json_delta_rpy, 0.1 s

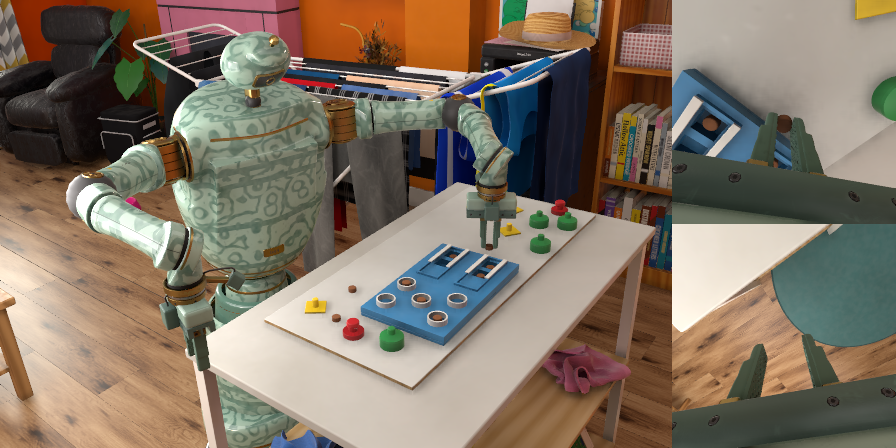R 643 -360 106, 0 0 -100, 100 -1 0, 41. L 543 392 51, 0 0 -100, 63 77 0, 16. Base. Camera 1589 -588 786, -79 43 -43, 50 86 -6

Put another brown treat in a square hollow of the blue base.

{"left": {"position": {"x": -0.8, "y": -6.8, "z": 5.0}, "rotation": {"roll": 0.0, "pitch": -0.1, "yaw": 3.8}, "grip": 0.00}}
